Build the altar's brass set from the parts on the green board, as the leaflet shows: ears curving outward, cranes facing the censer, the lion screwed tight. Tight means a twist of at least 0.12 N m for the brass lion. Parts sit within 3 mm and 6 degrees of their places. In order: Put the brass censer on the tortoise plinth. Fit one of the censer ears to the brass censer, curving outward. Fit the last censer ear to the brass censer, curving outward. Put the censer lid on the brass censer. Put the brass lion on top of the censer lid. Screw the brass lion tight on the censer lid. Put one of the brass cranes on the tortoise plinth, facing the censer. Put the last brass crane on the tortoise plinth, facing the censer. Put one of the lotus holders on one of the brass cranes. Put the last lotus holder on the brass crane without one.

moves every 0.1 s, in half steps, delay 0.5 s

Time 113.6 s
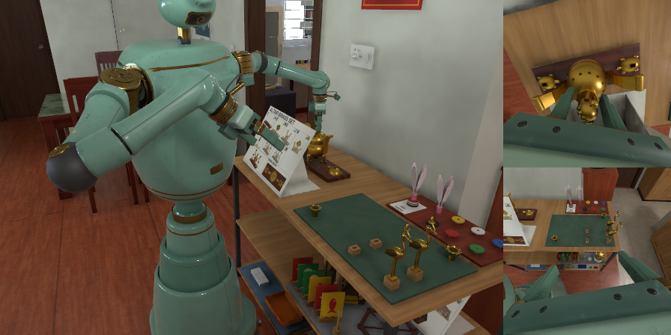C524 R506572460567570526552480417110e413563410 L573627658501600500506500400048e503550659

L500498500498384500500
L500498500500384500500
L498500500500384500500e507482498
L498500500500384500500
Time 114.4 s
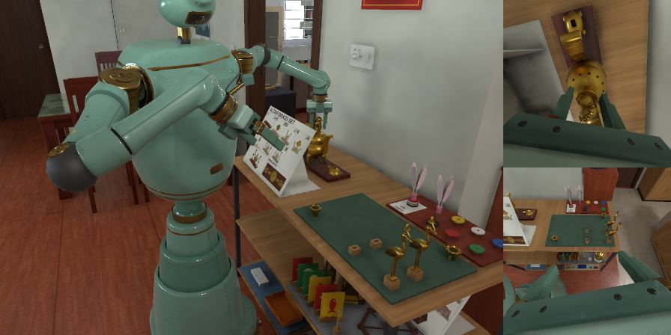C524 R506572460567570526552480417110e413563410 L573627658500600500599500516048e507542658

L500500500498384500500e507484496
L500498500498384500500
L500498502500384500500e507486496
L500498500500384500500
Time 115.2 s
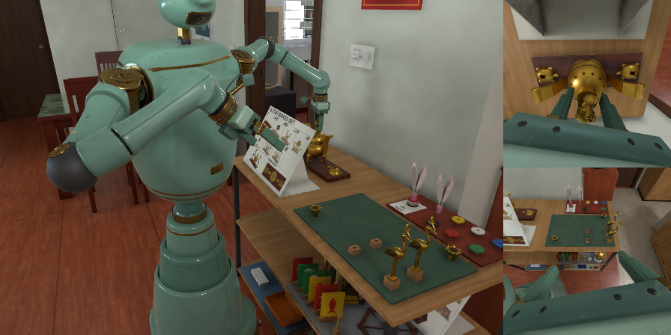C524 R506572460567570526552480417110e413563410 L573627657500600499465500594048e511534656

L500500500500430500460
L500500500500462500460
L500498500500488500461
hold
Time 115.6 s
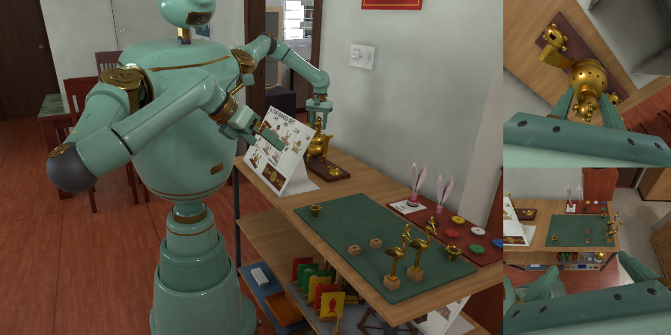C524 R506572460567570526552480417110e413563410 L573627657501600499406501533048e513531655

hold
hold
L500500500500526498500
L500502500500556498500
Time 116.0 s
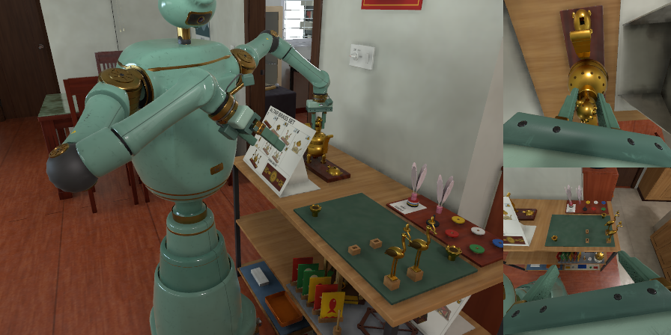C524 R506572460567570526552481417110e413563410 L573627658500600499400500491033e514529654

L500502500500586500500e488518507
L500502500500606500500
L500502500500614500500
L498504500500616500500
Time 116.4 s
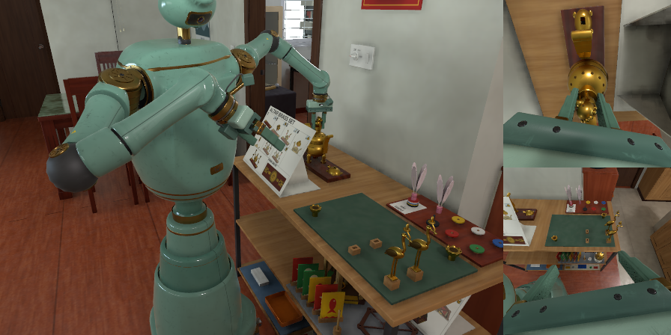C524 R506572460567570526552480417110e413563410 L573627658500600499400500498033e514529654

L498504500500616500500e488520507
L498504501502616500500
L498504501502616500500
L498504501502616500500e488520505
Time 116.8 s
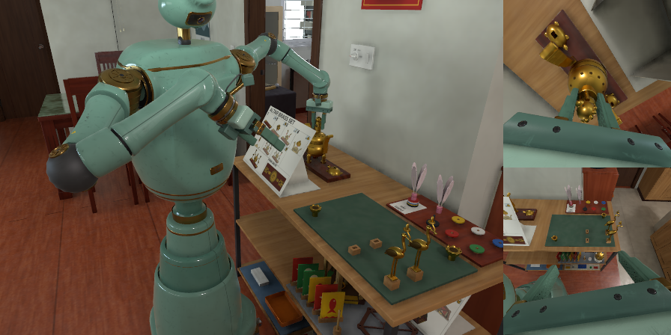C524 R506572460567570526552481417110e413563410 L573627657500600499425500566033e512533655

L498504501502616500500
L498504501502616500500
L498504501502616500500e491518504
L498504501502616500500
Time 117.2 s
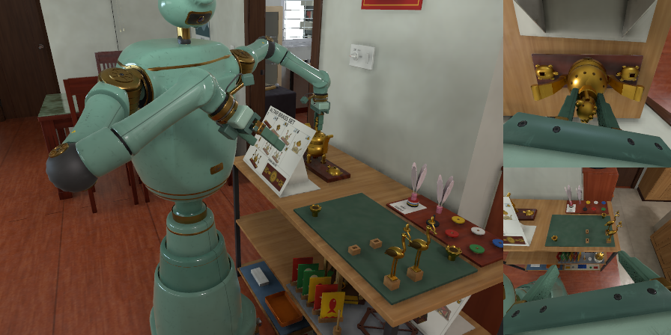C524 R506572460567570526552480417110e413563410 L573627657500600499492501600033e510536656

L498506501502616500500
L497506503502616500500e487518503
L497506503502616500500
L498506501502616500500e487524503
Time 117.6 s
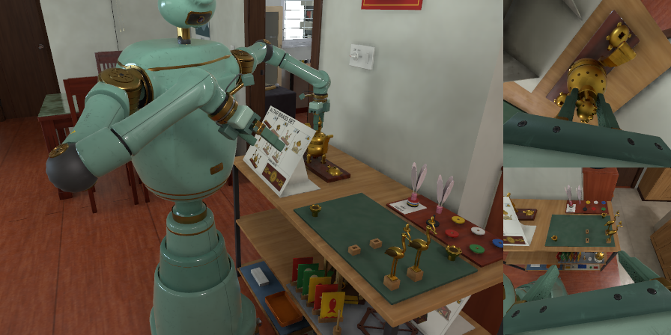C524 R506572460567570526552481417110e413563410 L573627657500600500579500562033e508540658

L498506501502616500500
L498506501502616500500
L498506501502616500500e489522502
L498506501502614500500
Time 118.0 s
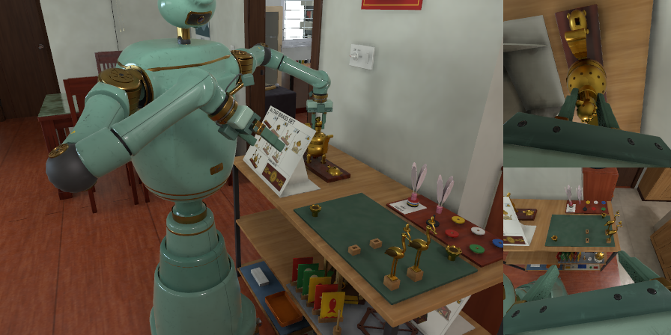C524 R506572460567570526552481417110e413563410 L573627657500600500598500479033e506544658

L498506501500594500500
L498504501500570500515
L498504501502540500514
hold
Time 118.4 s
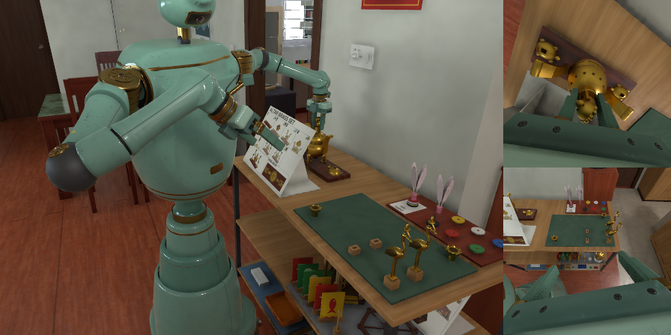C524 R506572460567570526552481417110e413563410 L573627657501600500547499412033e504549659

L500500500
L500498500500494500500
L500498500500474500500e498504501
L500500500500448500500
